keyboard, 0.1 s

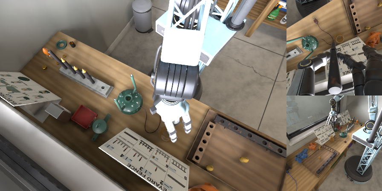R 53 582 152, 1 100 -1, 51 -1 -86, 15, tips 0 -22 175, 30 95 176, 0 16 178, -30 95 177. Base. Camera 974, -6 93 36, 100 6 0

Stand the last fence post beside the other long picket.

> a15 r3 w13 e2 x14
